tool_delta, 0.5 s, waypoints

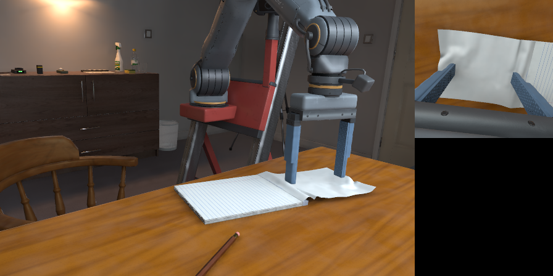R 233 238 674, 0 100 -1, -93 0 -36, 114. Camera 264, 1 24 97, 100 -3 0

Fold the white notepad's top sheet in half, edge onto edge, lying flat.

R500500515500500500500
